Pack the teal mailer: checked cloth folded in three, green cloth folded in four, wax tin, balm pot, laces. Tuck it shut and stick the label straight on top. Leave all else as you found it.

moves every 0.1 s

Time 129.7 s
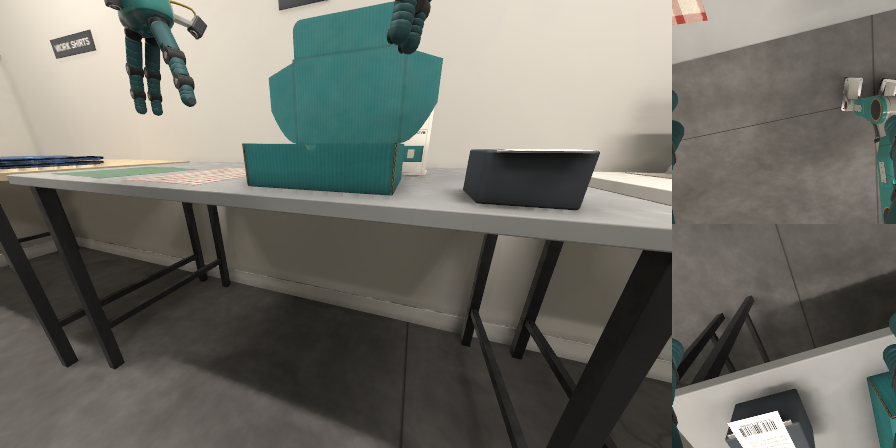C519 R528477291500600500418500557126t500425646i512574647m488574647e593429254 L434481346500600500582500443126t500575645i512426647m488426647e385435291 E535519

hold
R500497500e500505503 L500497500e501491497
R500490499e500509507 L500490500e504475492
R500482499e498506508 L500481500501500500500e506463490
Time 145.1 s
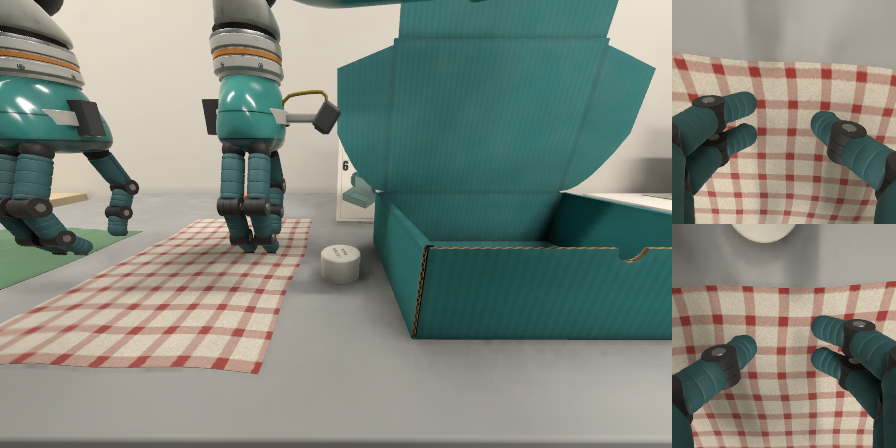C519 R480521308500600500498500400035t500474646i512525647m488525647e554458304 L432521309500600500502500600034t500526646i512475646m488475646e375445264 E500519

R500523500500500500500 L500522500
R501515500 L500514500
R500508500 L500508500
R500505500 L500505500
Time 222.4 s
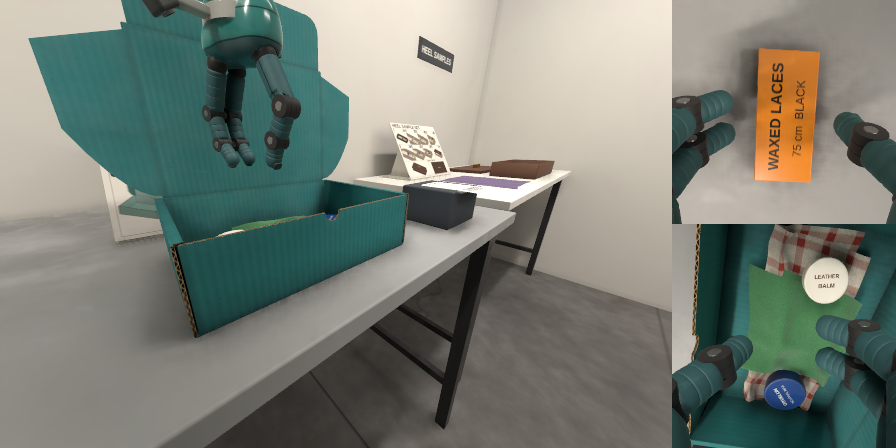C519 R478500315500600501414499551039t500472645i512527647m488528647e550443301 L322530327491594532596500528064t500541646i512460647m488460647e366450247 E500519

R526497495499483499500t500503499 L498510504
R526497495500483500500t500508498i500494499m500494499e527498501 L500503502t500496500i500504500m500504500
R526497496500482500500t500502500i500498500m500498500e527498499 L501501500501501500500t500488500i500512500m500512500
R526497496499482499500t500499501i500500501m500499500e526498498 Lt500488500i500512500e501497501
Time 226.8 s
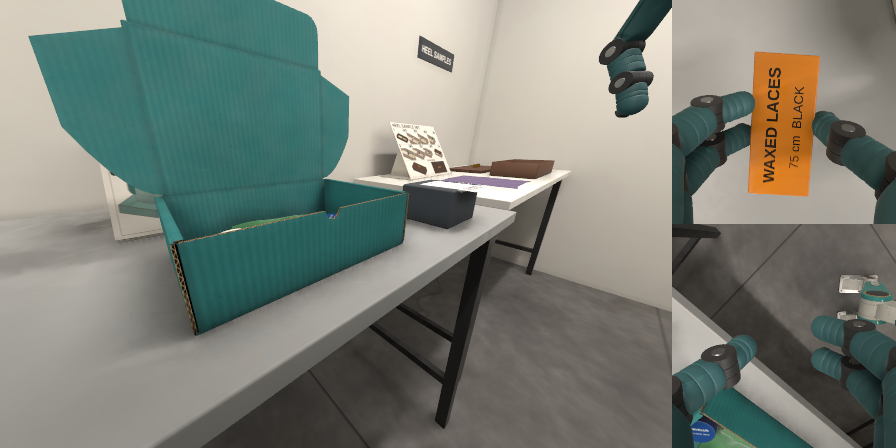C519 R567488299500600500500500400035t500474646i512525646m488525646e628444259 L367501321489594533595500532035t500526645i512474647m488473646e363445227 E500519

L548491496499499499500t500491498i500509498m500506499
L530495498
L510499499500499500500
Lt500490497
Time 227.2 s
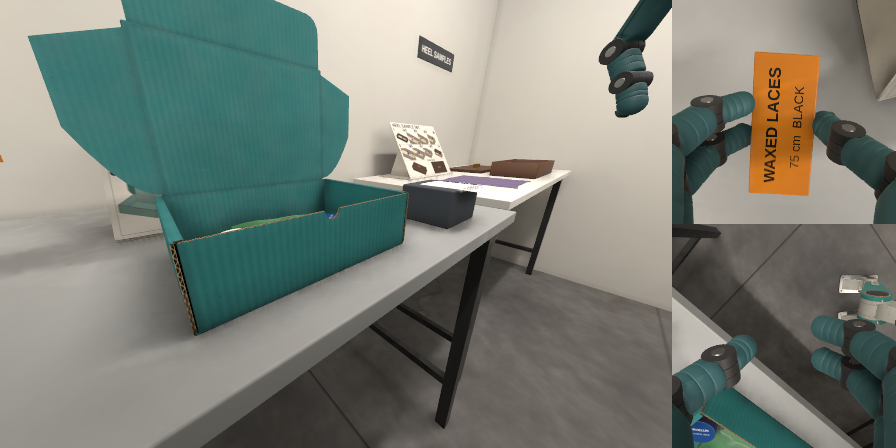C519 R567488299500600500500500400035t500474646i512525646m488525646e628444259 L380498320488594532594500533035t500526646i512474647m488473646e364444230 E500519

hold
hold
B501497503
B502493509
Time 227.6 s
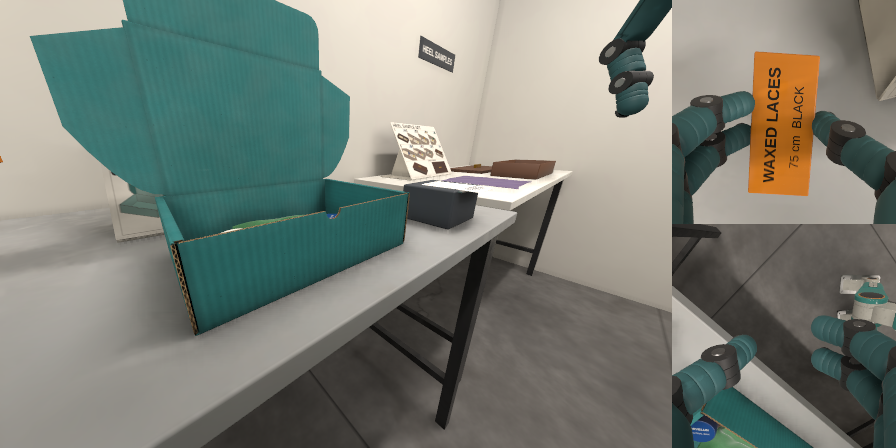C519 R567488299500600500500500400035t500474646i512525646m488525646e629444258 L380499320489594532594500533035t500526645i512474647m488473647e364444230 E500519

B503489516
B504485522
B506481528
B507478534
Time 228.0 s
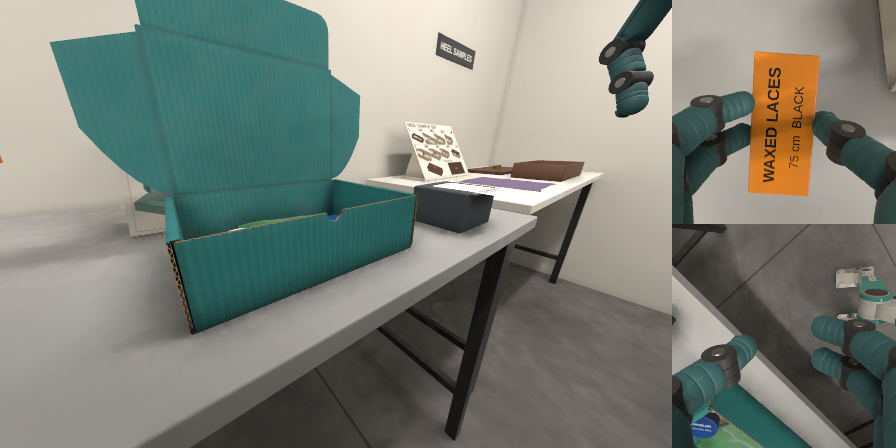C519 R567488299500600500500500400035t500474646i512525646m488525646e628444257 L380498320489594532594500533035t500526645i512474647m488473647e363444231 E500519

B508474539
B509471543
B510468547
B511466550
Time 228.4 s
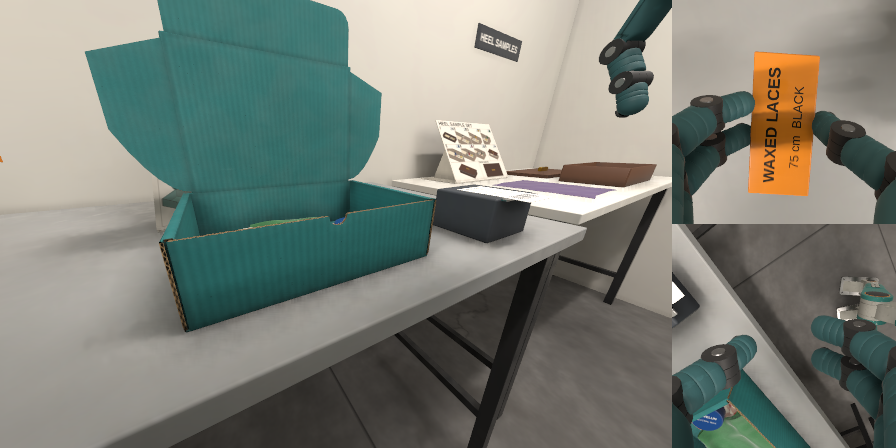C519 R567488299500600500500500400035t500474646i512525646m488525646e628444256 L380498320489594532594500533035t500526645i512474647m488473647e362444232 E500519

B511465552
B512464554
B512464555
B512464555
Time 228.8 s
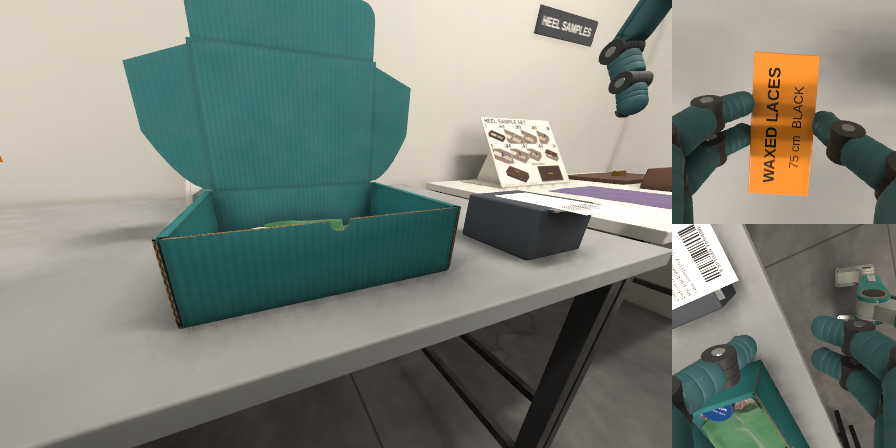C519 R567488299500600500500500400035t500474646i512525646m488525646e627444255 L380498320489594532594500533035t500526645i512474647m488473647e362444232 E500519

B512464554
B511465552
B510466550
B510468547
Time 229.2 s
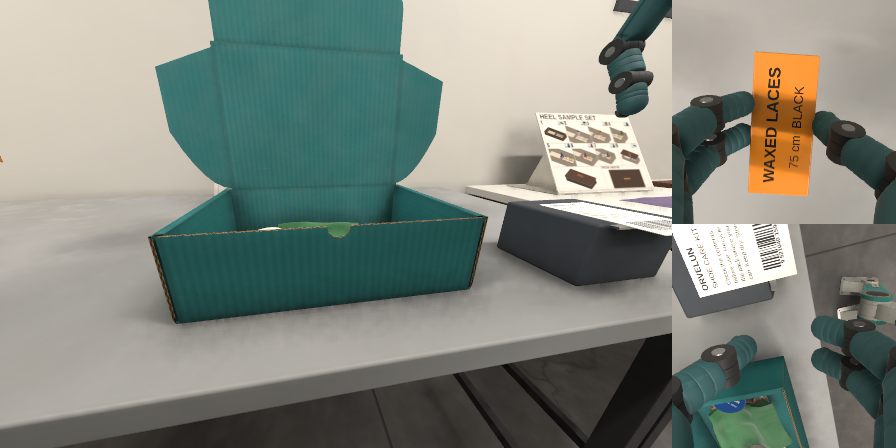C519 R567488299500600500500500400035t500474646i512525646m488525646e627444256 L380498320489594532594500533035t500526645i512474647m488473647e362444231 E500519

B509471543
B508474539
B507477534
B506481528
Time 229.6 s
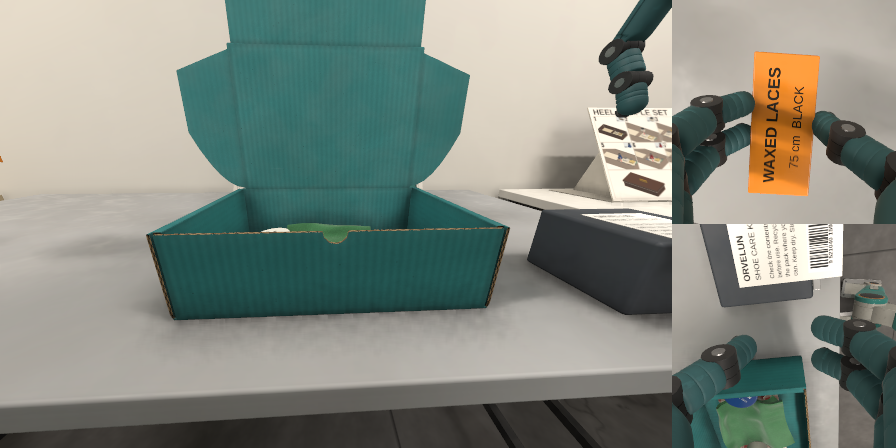C519 R567488299500600500500500400035t500474646i512525646m488525646e628444257 L380498320489594532594500533035t500526645i512474647m488473647e363444231 E500519

B504485523
B503489516
L499500500 B502493510
hold
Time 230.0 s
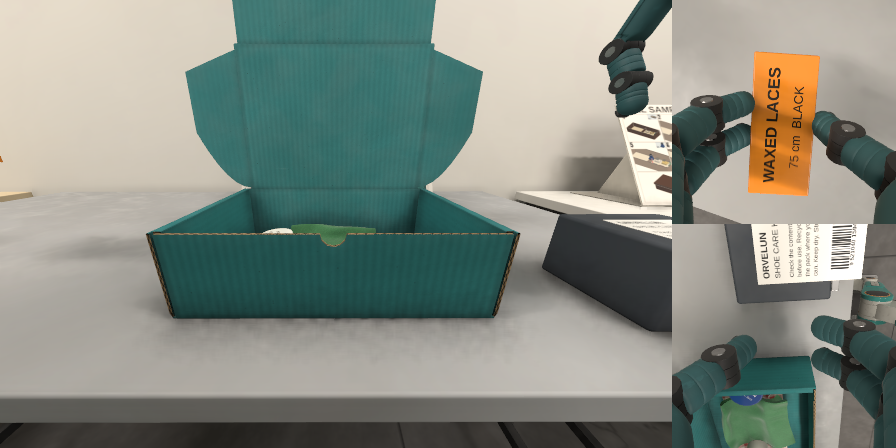C519 R567488299500600500500500400035t500474646i512525646m488525646e628444258 L380498320489594532594500533035t500526645i512474647m488473647e363444230 E500519

hold
hold
hold
hold
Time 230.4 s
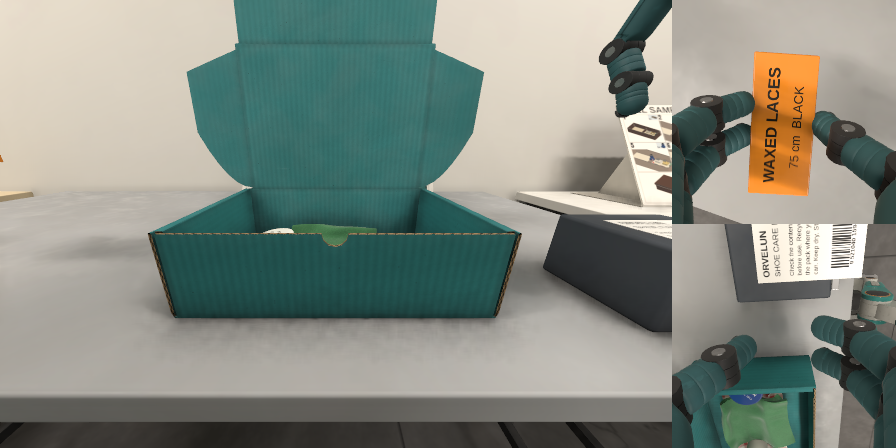C519 R567488299500600500500500400035t500474646i512525646m488525646e628444259 L380498320489594532594500533035t500526645i512474647m488473647e364444230 E500519

L522495500496500499500
L544490499493499498500
L554489499492499497500
L554489499491499497500
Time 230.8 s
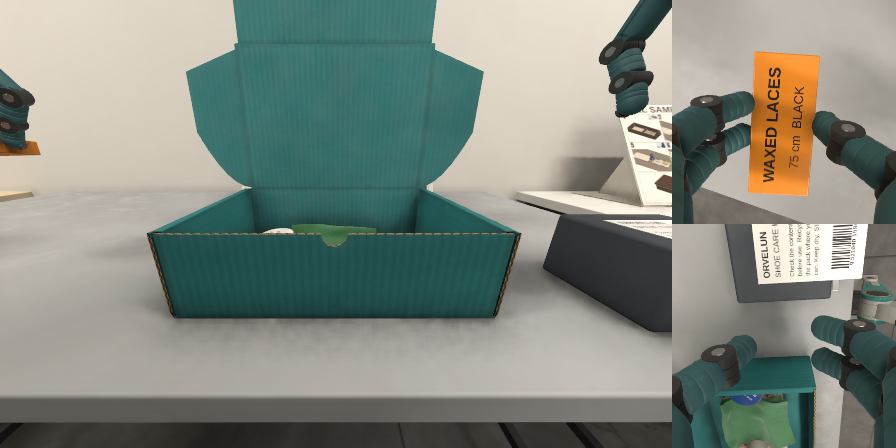C519 R567488299500600500500500400035t500474646i512525646m488525646e628444259 L398495320492597523594500534035t500526645i512474647m488473647e365442239 E500519

L552489499491500497500
L553489499492500497500e516489537
L553489499492499497500e519487536
L553490499492499497500e522488536
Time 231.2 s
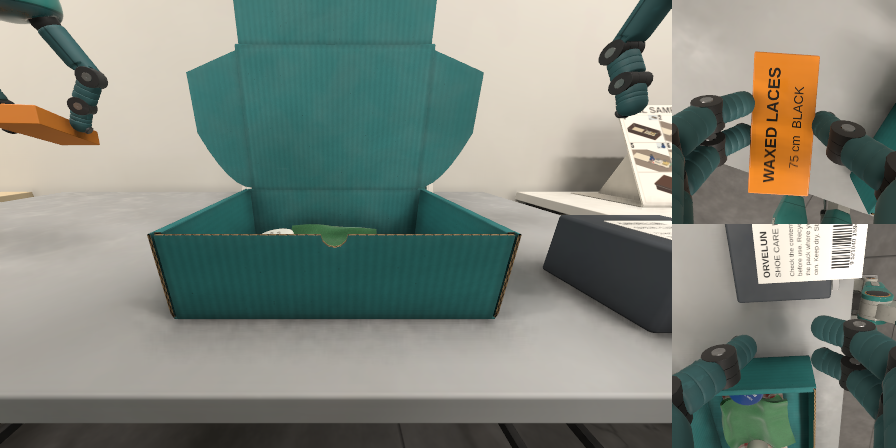C519 R567488299500600500500500400035t500474646i512525646m488525646e628444259 L422490319496599511594500535035t500526645i512474647m488473647e372437255 E500519

L553493498493499497500e524490535
L553495498495499498500e525490533
L553498498499500499500e527491531
L554502498502500500500e529493530
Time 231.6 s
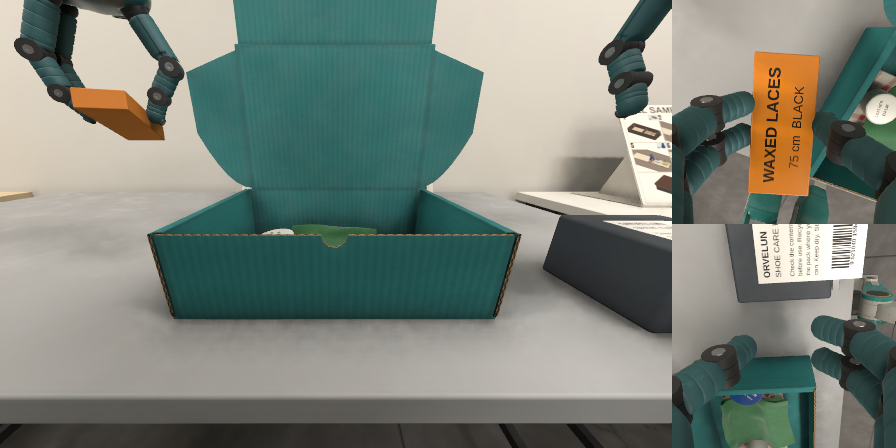C519 R567488299500600500500500400035t500474646i512525646m488525646e628444259 L446489318497600506593500536035t500526645i512474647m488473647e384433270 E500519

L554507497504499502500e532492529
L553509498506499502500e536491528
L553510498508499503500
L553511497509500503500
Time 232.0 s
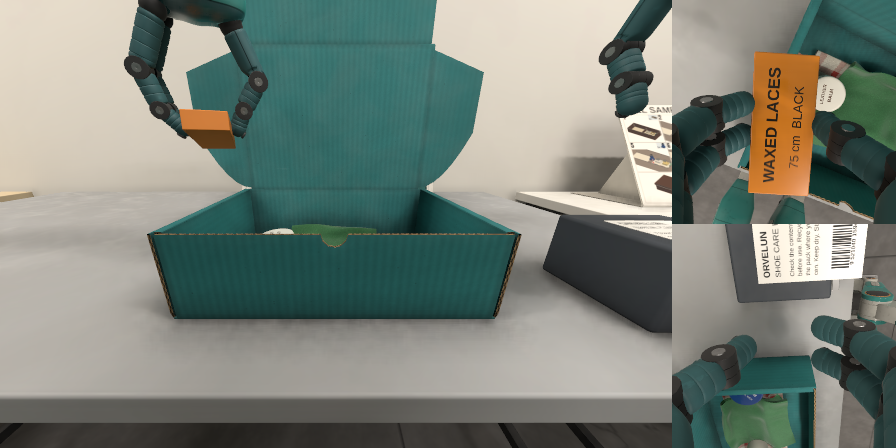C519 R567488299500600500500500400035t500474646i512525646m488525646e628444259 L469493317493599515593501537035t500526645i512474647m488473647e400429283 E500519

L553512497508500503500
L553512497508499503500e553494521
L552514498509499503500e557494517
L549518498508500502500i500510497m500507498
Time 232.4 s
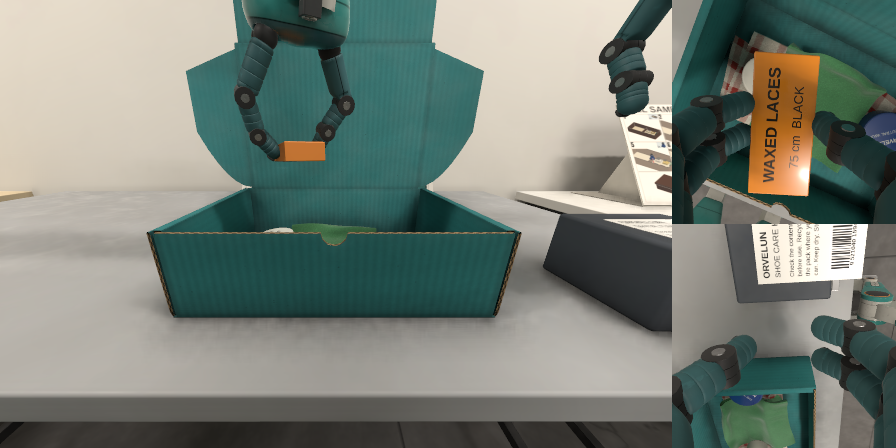C519 R567488299500600500500500400035t500474646i512525646m488525646e628444259 L493499315488596527592501538035t500526645i512474647m488473647e423427293 E500519

L537528498506500501500t500491498
L522538499504500501500t500490497
L509541501t500488497i500511497m500508498
L501539503t500490498i500509498m500506499
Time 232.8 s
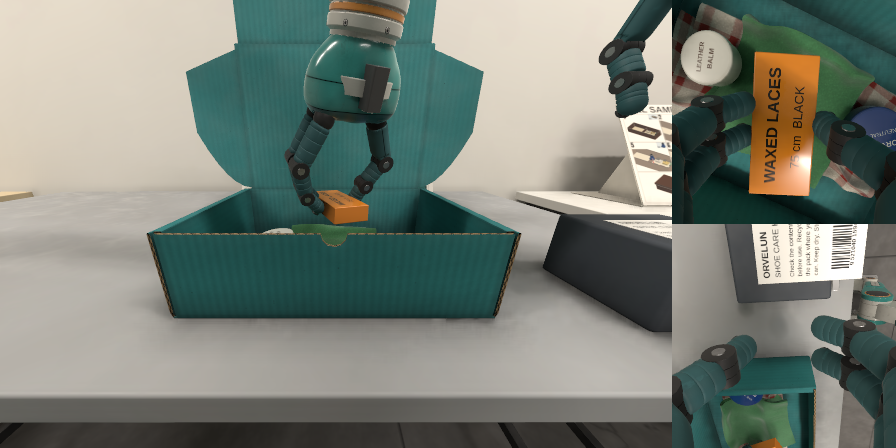C519 R567488299500600500500500400035t500474646i512525646m488525646e628444259 L501515315486594531592501538035t500526646i512474646m488474646e438434298 E500519

L497532505
L497526506e502512504
L496524507t500490497
L497521506t500493498i500507499m500505499
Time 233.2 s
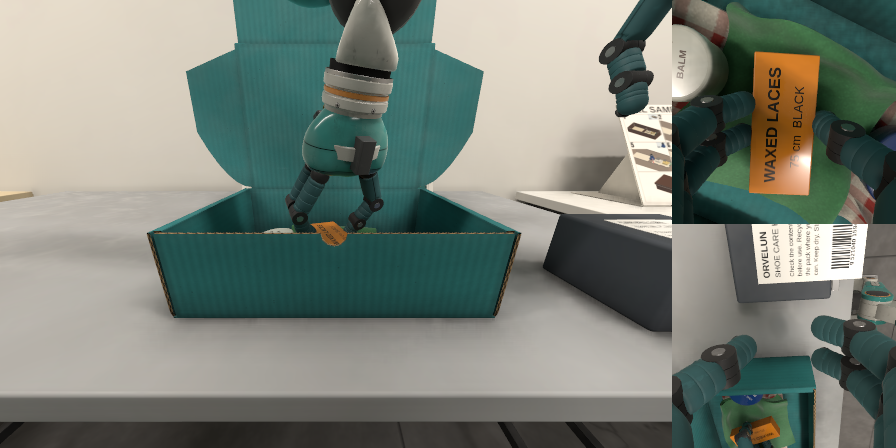C519 R567488299500600500500500400035t500474646i512525646m488525646e628444259 L500526318487594531592500538035t500526646i512474646m488473646e438440300 E500519

L498513504t500498500i500502500m500502500
Lt500501500i500499500m500499500
L500500500t500502500i500498500m500498500
Lt500503500i500497500m500496500
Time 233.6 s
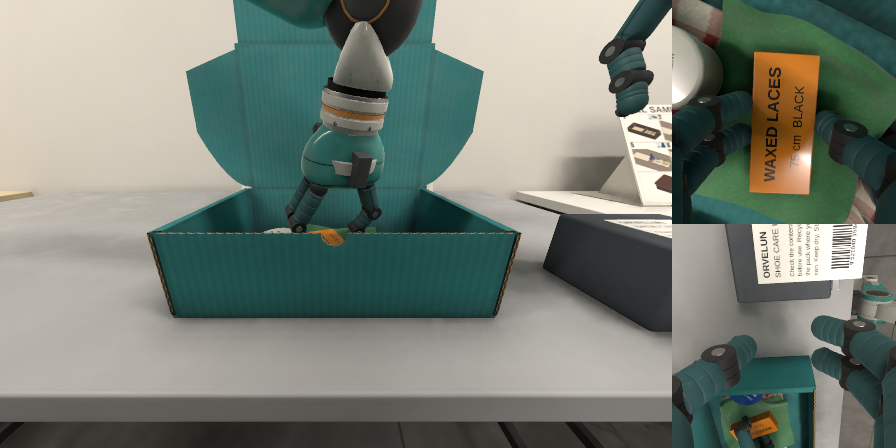C519 R567488299500600500500500400035t500474646i512525646m488525646e628444259 L500529319487594531592500538039t500528646i512472647m488472647e438443301 E500519

Lt500504500i500496500m500496500
Lt500507500i500494500m500494500
Li500496500m500497500
Lt500504499m500498500
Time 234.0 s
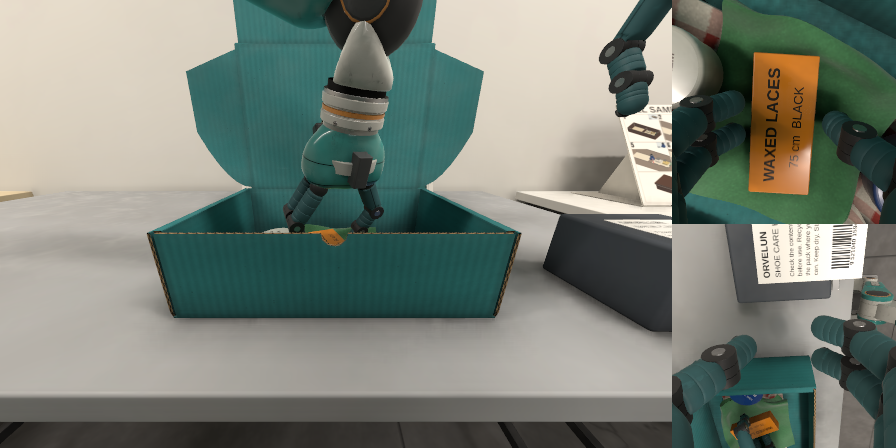C519 R567488299500600500500500400035t500474646i512525646m488525646e628444259 L500528319487594531592500538050t500534646i512467647m488467647e438443301 E500519

Lt500501499
hold
hold
R488485512t500502500i500498500m500498500 L502482495
R476470525t500504499 L504464490
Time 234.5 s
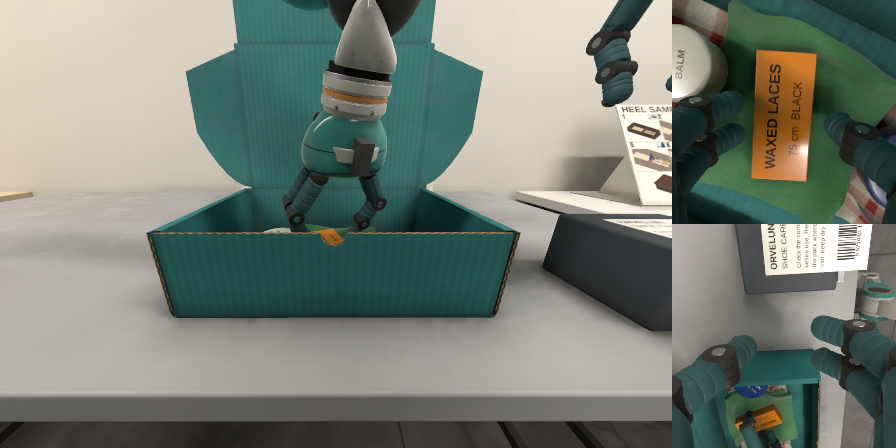C519 R563484303500600500500500400033t500474646i512524646m488525646e627444262 L500523317487594532592500538051t500535645i512467647m488467647e438441301 E500519

R470463529t500502500 L504454491
R470464529t500504499i500497500m500498500e466485536 L501453494500499500500t500496500i500505500m500504500
R471464528500500500500t500499500i500499500m500499500e467474525 L493453497499494499500t500489500m500510500
R474467526t500499500e467468517 L484457500498489497500t500490500i500506500m500505500
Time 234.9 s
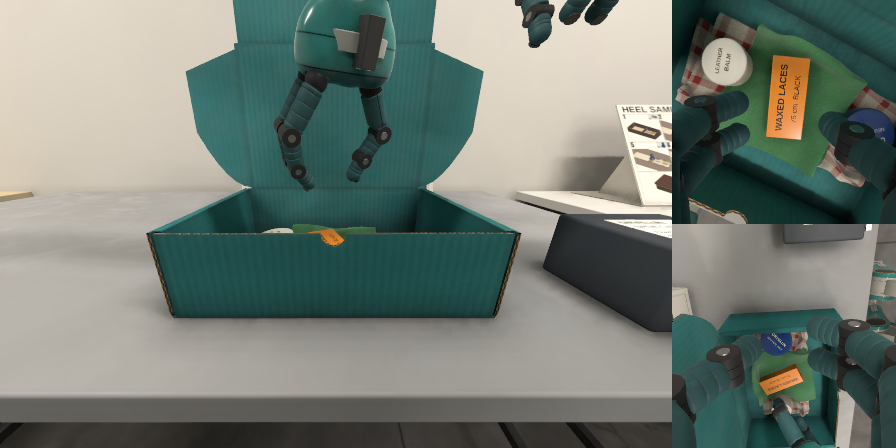C519 R551468315500600500500500400029t500477645i512522646m488523646e612437277 L499503315486594530590499544040t500529645i512471647m488472647e435430296 E500519

R483480517i500501500e481481508 L478467502497485496500t500495500i500506500m500505500
R494494506e494494502 L475477502496483496500t500497500i500506500m500504500
L475480502497483496500t500497499i500503499m500504499
L475480502497483495500t500499500i500502500m500503500
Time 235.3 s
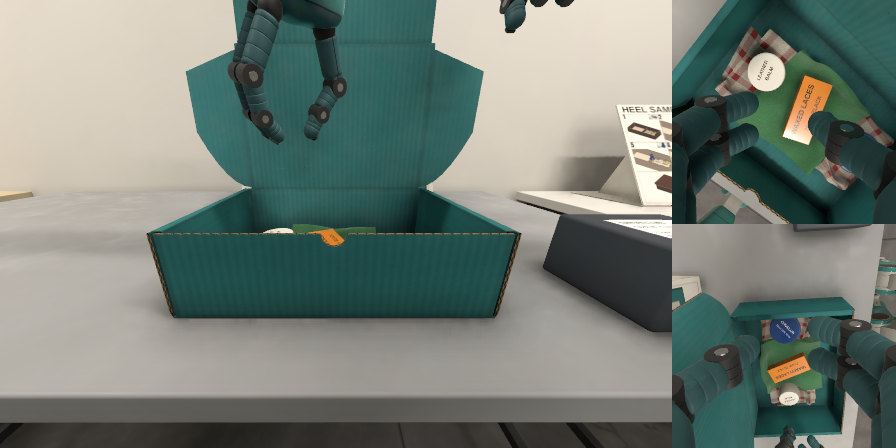C519 R548465318500600500500500400030t500476645i512523646m488523646e607432280 L488492316487597522576496565030t500524645i512476646m488476646e423425292 E500519

L474481501497482496500m500501500
L473481502497482496500
L474481502497483496500e476493486
L474481502497483495500
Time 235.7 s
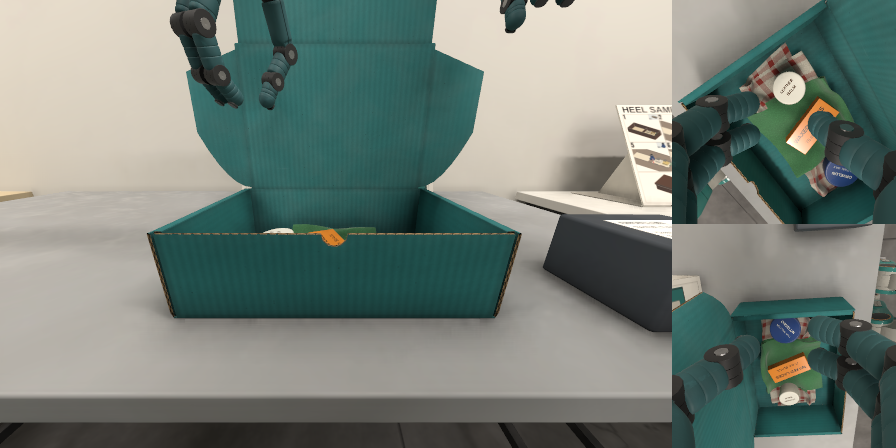C519 R548465318500600500500500400030t500476645i512523646m488523646e607432280 L476484316488598514556494583030t500524645i512477647m488477647e412423286 E500519

L474480502497482495500
L473480502496482496500
L473481502496483496500
L474481501497483496500
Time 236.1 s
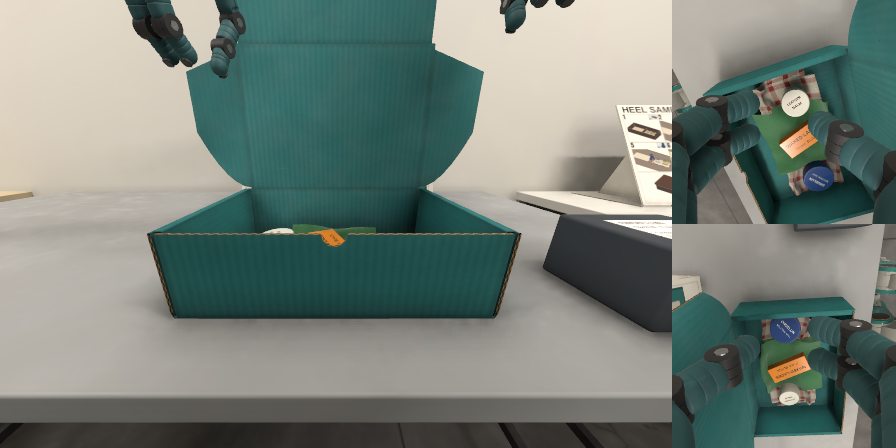C519 R548465318500600500500500400030t500476645i512523646m488523646e607432280 L464475317493600507532496595030t500524645i512477647m488477647e402422280 E500519

L474481501497482496500
L474481502497482496500
L473481502497483496500
L475482502497484496500
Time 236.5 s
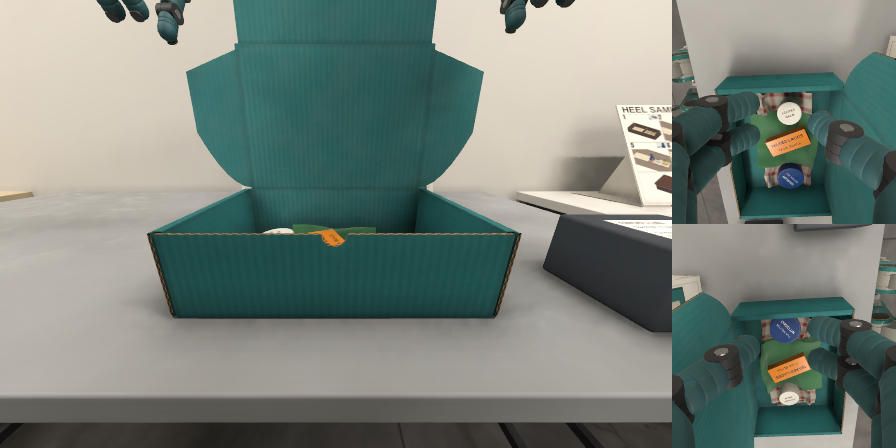C519 R548465318500600500500500400030t500476645i512523646m488523646e607432280 L453466318499600501505499600030t500524645i512477647m488477647e395422274 E500519

L485489501498490497500
hold
L500500500
hold
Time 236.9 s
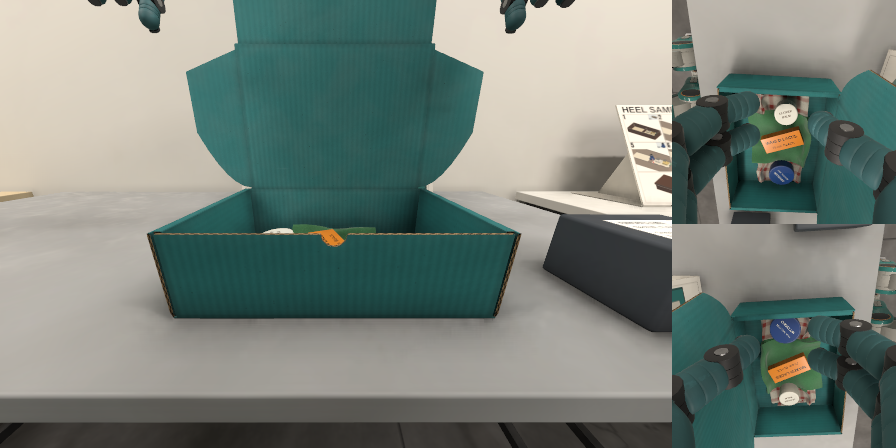C519 R548465318500600500500500400030t500476645i512523646m488523646e607432280 L450465318500600500499500600030t500524645i512477647m488477647e392422272 E500519

R500499502500500502500 L500500502500500499500
R502496512500500508500 L498497513500500493500e498501499
R504494523500500514500 L497494525500500487500
R505493529500500517500 L496492531501500483500
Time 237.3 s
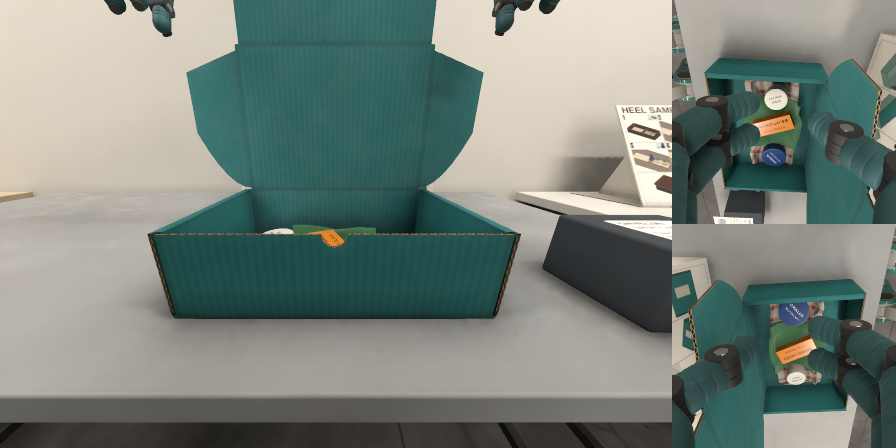C519 R549463325486599500500500400030t500476645i512523646m488523646e608434279 L450463325514599500499501600030t500524645i512477647m488477647e392423272 E500519

R505493531500499517500 L496494532501500483500
R502497535500499515500 L497497536501500485500
R499504537501500511500 L501503538501501489500
R495517528501500506500 L506517529500500494500
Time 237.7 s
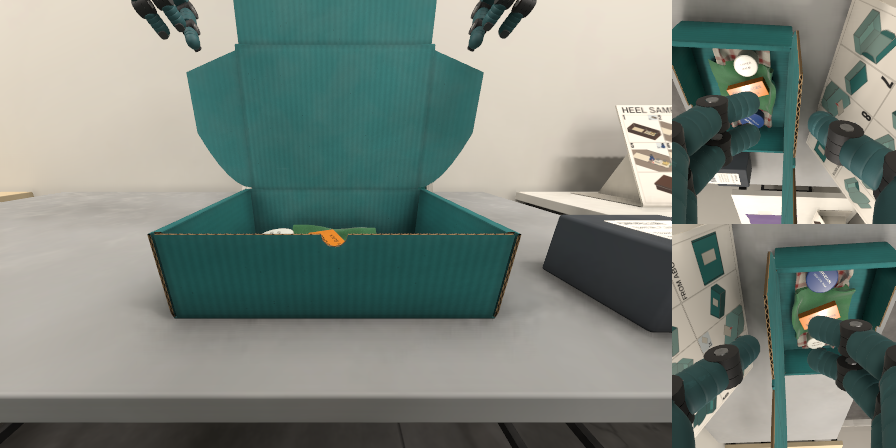C519 R549463340466594500501500400030t500476645i512523646m488523646e607438283 L450463340533594500500500600030t500524645i512477647m488477647e393428277 E500519

R490528515e497511507 L510529516
R488534505e501509503 L512534506
R488532501 L512532500e498507502
R493520500 L507520499
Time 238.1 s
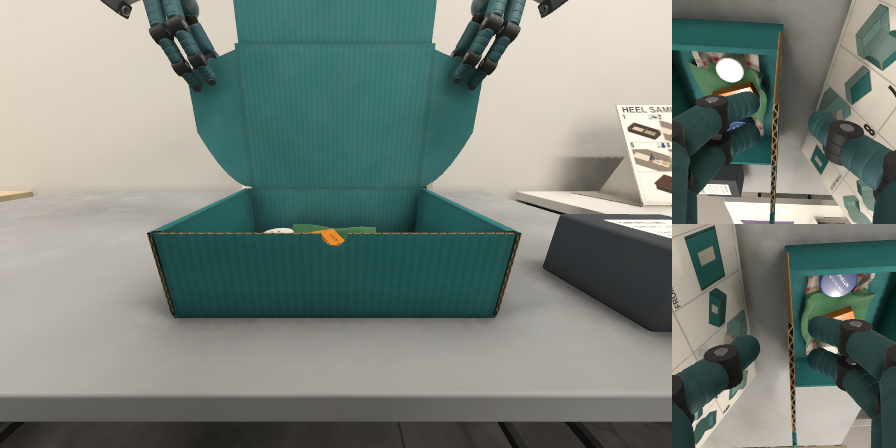C519 R544477342466594500501500400030t500476645i512523646m488523646e606443285 L455477343534594500500500600030t500524645i512477647m488477647e394433281 E500519

L502506500
R500500500
Rt500503500i500496500m500497500 Lt500496500i500505500m500504500
Rt500504500i500495500m500496500 Lm500505500
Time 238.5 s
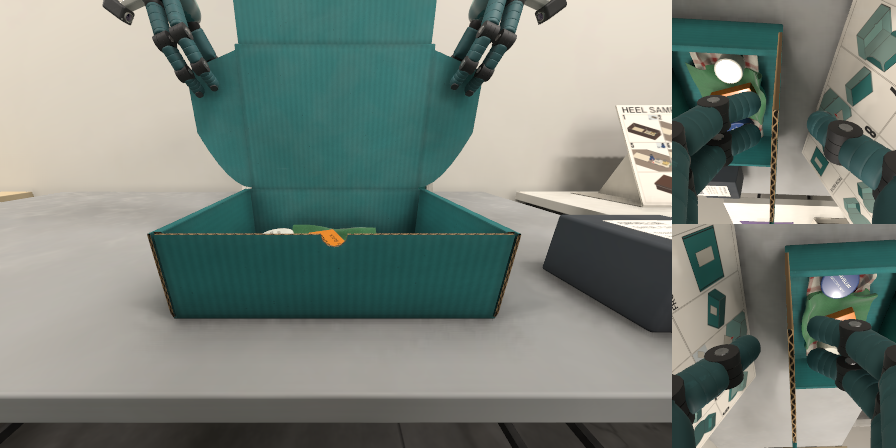C519 R543477342465594500501500400028t500477645i512522646m488522646e607444285 L455477343534594500500500600027t500523645i512478647m488478647e394433281 E500519

Rt500504500 Lt500496500i500506500m500505500
Rt500504500i500495500m500496500 Lt500496500i500506500m500505500
Rt500504500i500495500m500496500 Lt500496500i500506500m500505500
Rt500504500i500495500m500496500 Lt500496500i500506500m500505500
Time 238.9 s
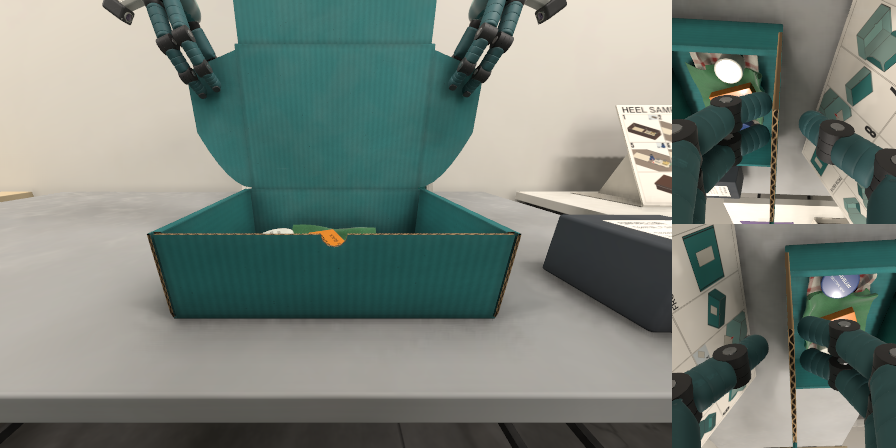C519 R543477342465594500501500400018t500482645i512516647m488517646e607444285 L455477343534594500500500600016t500518645i512485647m488484647e394433281 E500519

Rt500504500i500495500m500496500 Lt500496500i500506500m500505500
Rt500504500i500495500m500496500 Lt500496500i500506500m500505500
Rt500504500i500495500m500496500 Lt500496500i500506499m500505500
Rt500504500i500495500m500496500 Lt500496500i500504499m500505500
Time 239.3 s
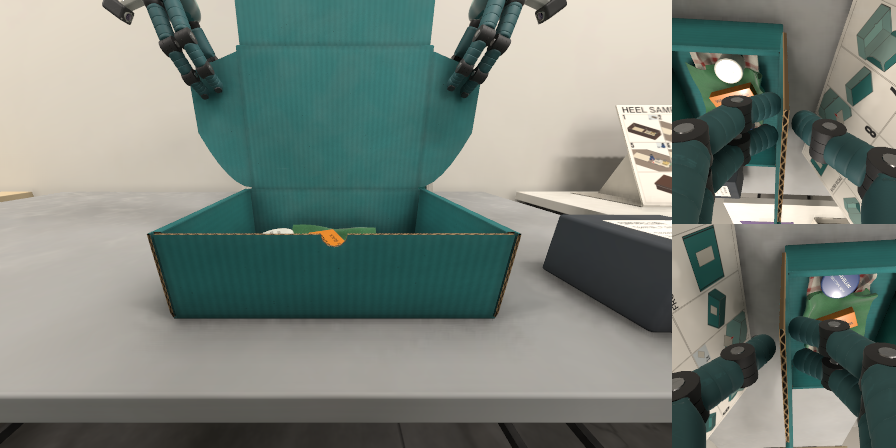C519 R543477342465594500501500400008t500487645i512510647m488513646e607444285 L455477343534594500500500600006t500513645i512491647m488490647e394433281 E500519

Rt500504500i500495500m500496500 Lt500496500i500500499m500505500
Rt500504500i500495500m500496500 Lt500496500m500505500
Rt500504500i500495500m500496500 Lt500496500i500499500m500504500
Rt500499500i500500499m500496500 Lt500498499i500502500m500503499
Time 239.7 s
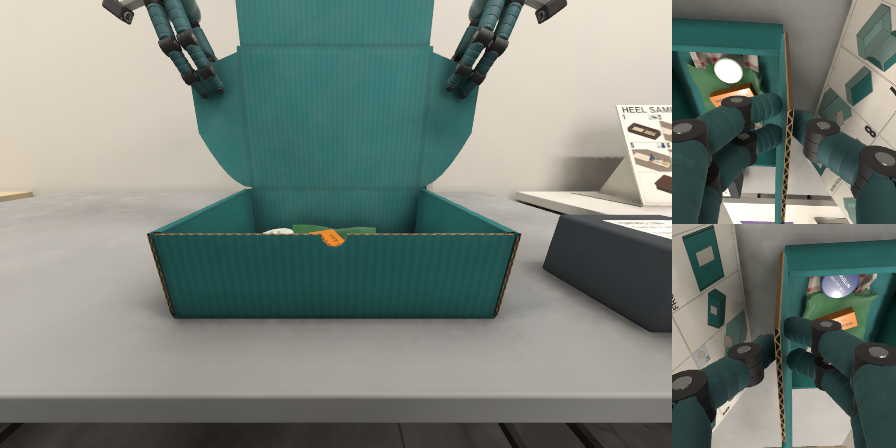C519 R543477342465594500501500400001t500490646i512507647m488508646e607444285 L455477343534594500500500600001t500510646i512491646m488493648e394433281 E500519

Rt500499500i500500499m500496500 Lt500493496i500506498m500507496
Rt500503499i500496499m500499500 Lt500487494i500511496m500512494
Rt500510496i500491497m500496498 Lt500485493i500511495m500513494
Rt500516493i500487495m500492496
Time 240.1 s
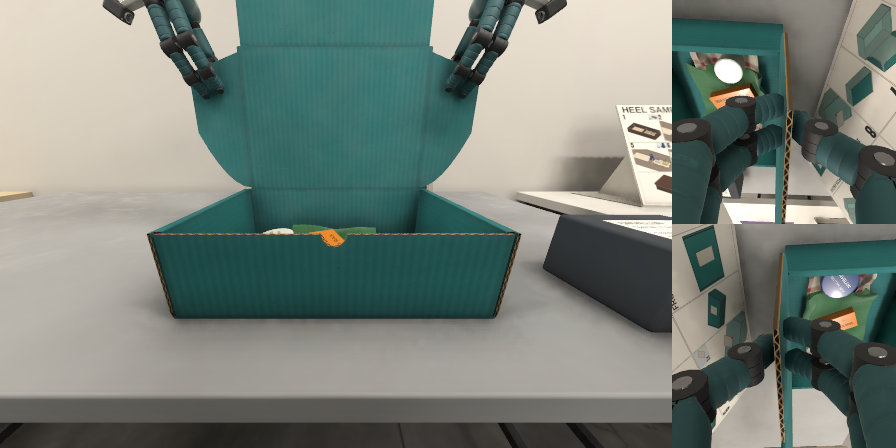C519 R543477342465594500501500400000t500490645i512506647m488507646e607444285 L455477343534594500500500600000t500508645i512493646m488494647e394433281 E500519

R500500499500502500500t500516492i500486494m500490495 L500500499500499500500t500486493m500513494
R500500497500508500500m500490495 L501500497500493500500
R499500495500514500500 L501500495500486500500
R499500493500517500500i500487494 L501500493500483500500
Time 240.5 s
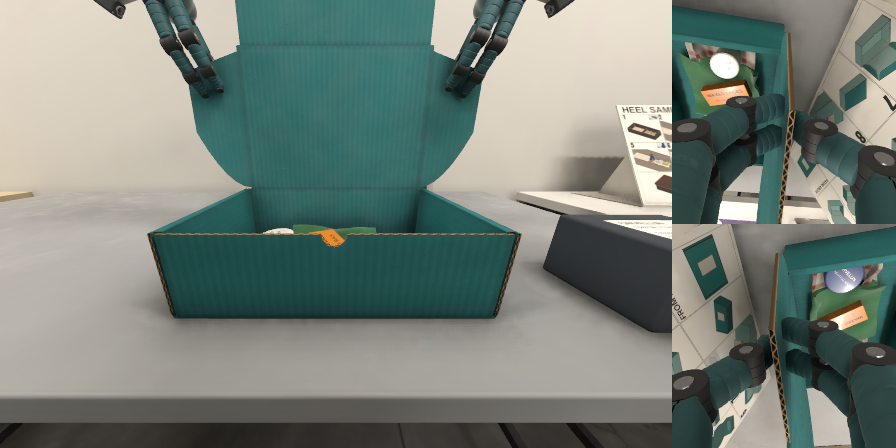C519 R543477341466594504489500401000t500491645i512505647m488507646e609443283 L455477342533594504489500599000t500508645i512494646m488493647e392432279 E500519

R499500493500517501500 L501500493500482500500
R498500494500517500500 L502500494500482500500
R497500494500518500500 L503500494500482500500
R496500494500518500500 L504500494500482500500
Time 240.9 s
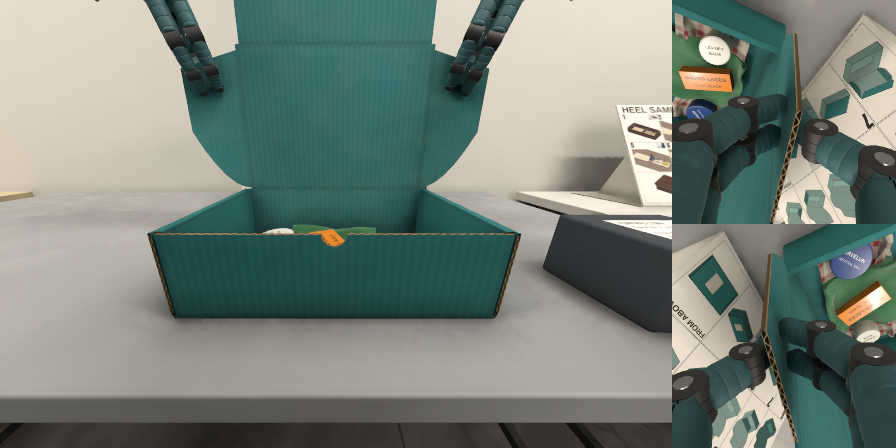C519 R543477339468594513463500407000t500491645i512504646m488507646e612442279 L455477339531594512463500593000t500509645i512495645m488492647e389431275 E500519

R496500494500517500500 L504500494500482500500i500507497m500515493
R495500494500517501500i500490495m500488494 L505500494500483500500
R494500494500518501500 L506500495500483500500
R493500494500518500500e499492497 L506500495500482500500e502491496
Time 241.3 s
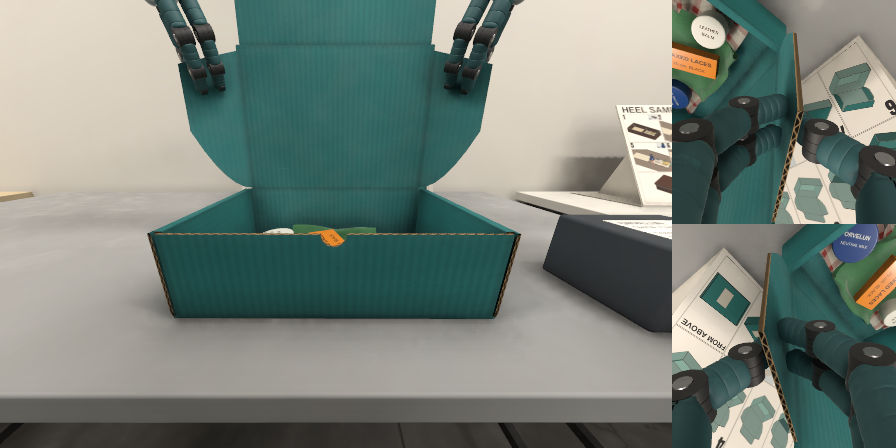C519 R542477336473594522437500422000t500490645i512503646m488507646e614441277 L457477337526594521437500578000t500509645i512495645m488493647e388429272 E500519

R493500495500517500500 L506501495500482500500
R493500495500517500500 L507501495500482500500
R492500496500517501500 L507501496500482500500
R492500496500518501500 L507501497500482500500
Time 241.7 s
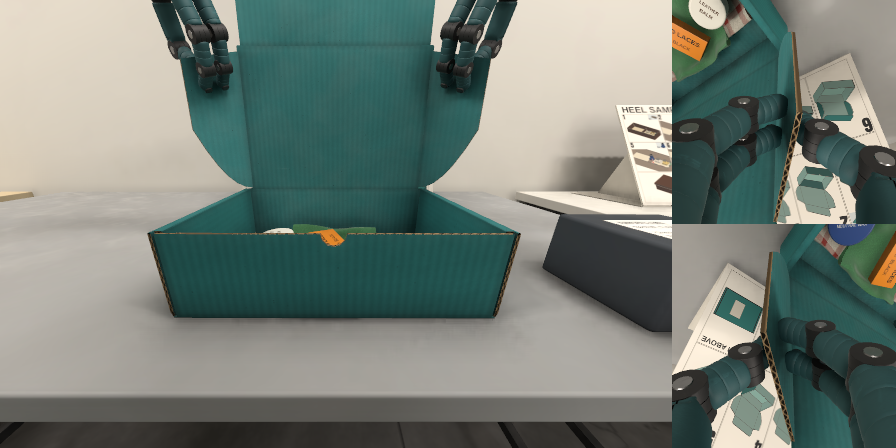C519 R540477334479594527421500439000t500490645i512503646m488507645e613438277 L459477335520594527420499561000t500509645i512495645m488493647e389425271 E500519

R492500496500518500500m500490495 L507501497500483500500
R492500497500517500500 L507501497500483500500
R492500497500517500500 L507501498500482500500
R491500498500517500500e489492506 L507501499500482500500
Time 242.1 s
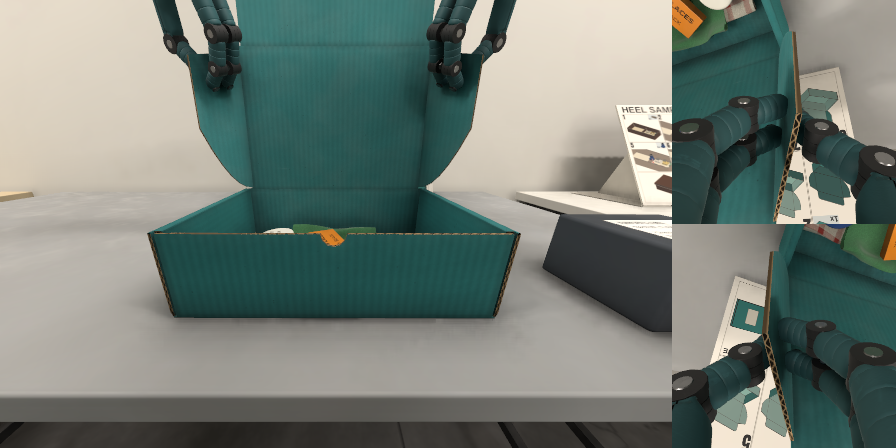C519 R537477333488594532406500465000t500490645i512504646m488507645e610436279 L461477333511594532406500534000t500509645i512495645m488493647e392423272 E500519

R491500499500517500500e488491506 L507501499500482500500e513489504
R491500499500518500500 L507501499500482500500
R492500499500518500500 L508501500500483500500
R492500499500517500500 L507501500500483500500
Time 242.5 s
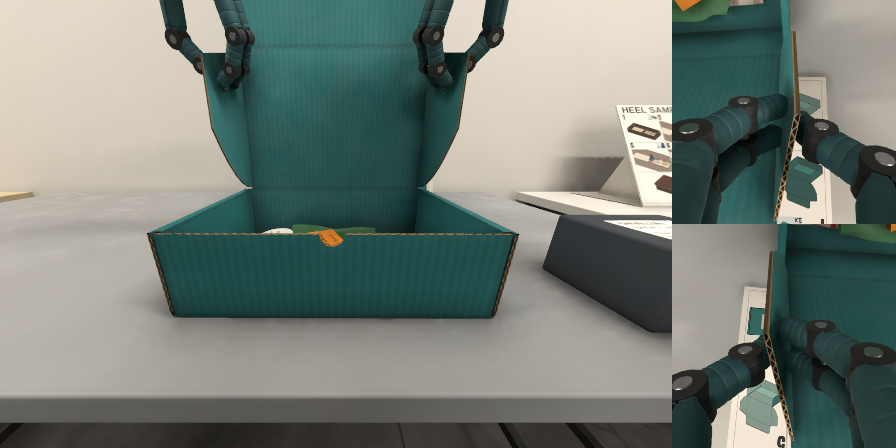C519 R535477332497594534400500491000t500490645i512504646m488507645e605433282 L464477333503594534400500509000t500509645i512495645m488493647e397419274 E500519

R492500500500517500500 L507501501500482500500
R491500500501517500500 L507501501500482500500
R492500501501516500500 L506501501500483500500
R495500501500510500500 L504501501500489500500i500506498
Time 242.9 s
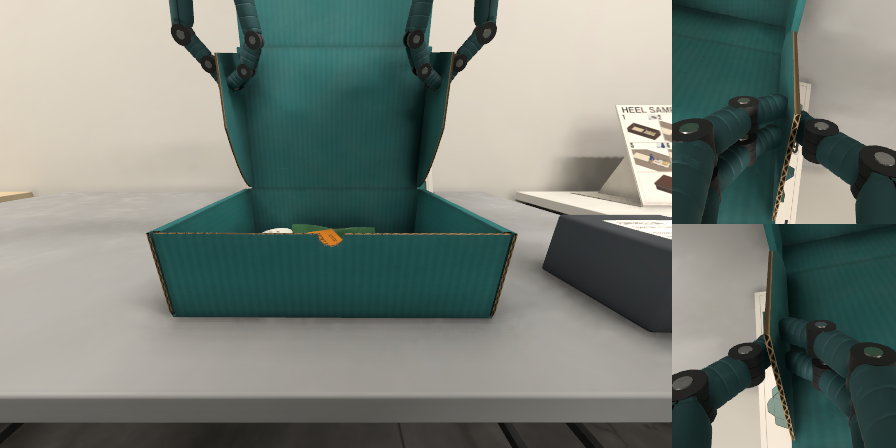C519 R532477332505594535401500513000t500490645i512504646m488507645e599431285 L466477333495594534401500486000t500509645i512495645m488493647e403416276 E500519

R498500501500504500500
R499500500
L500501501
R499500500500498500500t500512494i500492496m500492497 L500501501500501500500t500489495i500505498m500511495
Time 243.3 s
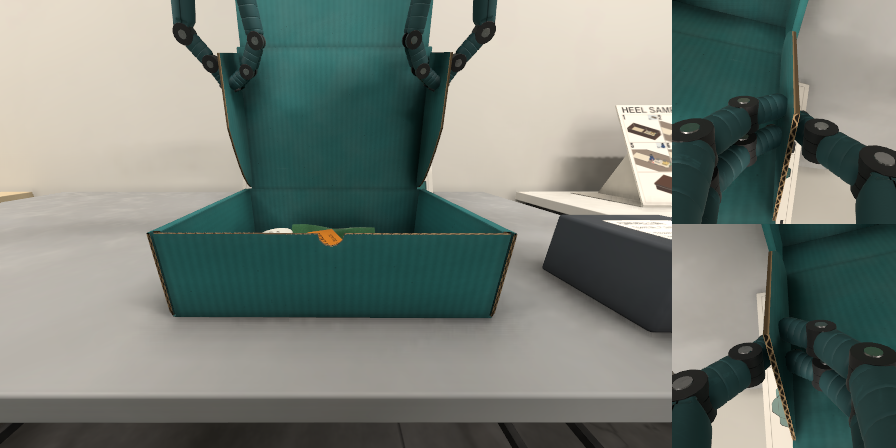C519 R532477332506594534401500517000t500490645i512504646m488507646e598431286 L467477333494594533402500483000t500509645i512495646m488493647e405416277 E500519

R502500500499492500500t500504498i500497499m500497499 L497501501500508500500t500496498i500502499m500504498
R505500500499485500500t500499500i500501500m500501500 L494502501500515500500t500501500i500499500m500499500
R506501501500481500500t500498500i500502500m500502500e515503491 L493502501500518500500t500502500i500498500m500498500e486505493
R506501501500481500500t500501500i500501500m500501500 L494502501500519500500t500500499i500499500m500499500
